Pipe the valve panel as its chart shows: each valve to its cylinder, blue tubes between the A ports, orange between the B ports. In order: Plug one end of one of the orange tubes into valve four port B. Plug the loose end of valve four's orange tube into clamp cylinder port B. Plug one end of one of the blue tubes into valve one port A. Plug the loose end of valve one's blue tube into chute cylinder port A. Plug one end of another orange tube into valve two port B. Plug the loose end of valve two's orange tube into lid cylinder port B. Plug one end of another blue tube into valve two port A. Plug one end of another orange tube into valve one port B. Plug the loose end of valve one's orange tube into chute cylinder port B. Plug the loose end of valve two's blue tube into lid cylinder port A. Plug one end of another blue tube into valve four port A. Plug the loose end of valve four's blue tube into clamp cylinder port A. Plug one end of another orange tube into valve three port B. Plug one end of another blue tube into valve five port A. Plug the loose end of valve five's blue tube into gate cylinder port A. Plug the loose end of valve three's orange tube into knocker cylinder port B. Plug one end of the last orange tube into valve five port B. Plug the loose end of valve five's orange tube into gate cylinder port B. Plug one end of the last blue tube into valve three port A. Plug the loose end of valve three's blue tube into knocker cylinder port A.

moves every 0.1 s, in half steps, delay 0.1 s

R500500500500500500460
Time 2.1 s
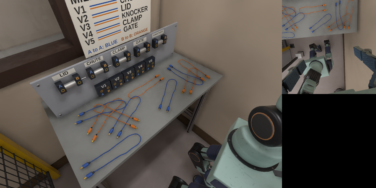C546 R575520381500600501564499577138e589496307

R493514506502504501460
R482534517501512503460
R468560530503524503460
R456584545507536505460
R450596549508544507460
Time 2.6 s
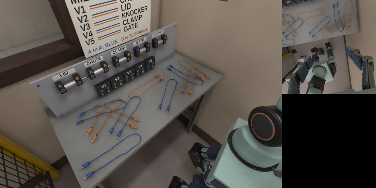C546 R569533388498600504576499564091e588496306

R449600550510546508460
R449598550512544507460
R450598549513542505469
R449600550511544505500
R449598550512544503500
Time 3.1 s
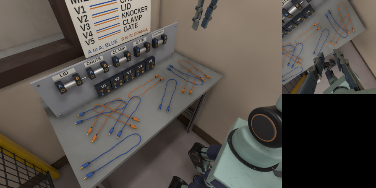C546 R555561402496599514596500527030e587496310

R449600550512544503500
R449598550514544502500
R451600551513544501500
R449598550513544501500
R448602552513544499500
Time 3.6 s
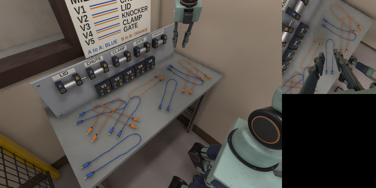C546 R541588416504597524599500485030e581500325

R448602552514544497500
R449600550514544497500e442544578
R451600551512544496500
R452600549512544496500
R452606548513544495500
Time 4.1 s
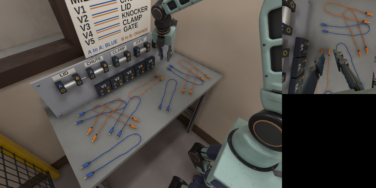C546 R529613428517594529586500449030e568509343

R461594538511538494500
R472578527509528495500
R482556518505518498500
R487542510504510500500
R493524506
